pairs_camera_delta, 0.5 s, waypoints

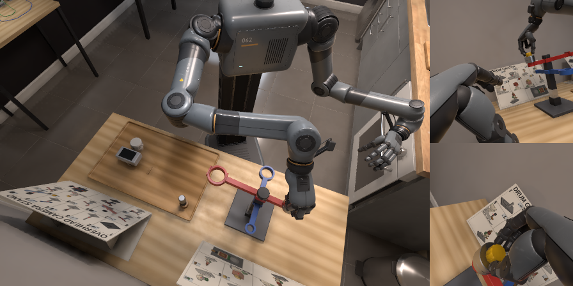R 236 174 665, -3 51 86, 9 86 -50, 26, tips 16 25 123, 25 67 125, 6 67 124, -13 40 64. L 580 47 869, -70 56 44, 29 -33 90, 96, tips 17 13 122, 29 -106 123, 6 -107 125, -18 -107 121. Base. Camera 976, 1 -51 -86

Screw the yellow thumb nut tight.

R: position x=+1 y=+1 z=+1 rotation rx=+0.1 ry=+0.0 rz=-0.3 grip=-20 thumb thumb_x=+2 thumb_y=+29 thumb_z=-10 index index_x=-1 index_y=-13 index_z=-5 middle middle_x=+0 middle_y=-12 middle_z=-5 ring ring_x=+0 ring_y=+0 ring_z=-2 | L: position x=+1 y=+0 z=+0 | base forward=+0 left=+0 turn_left=+0.1
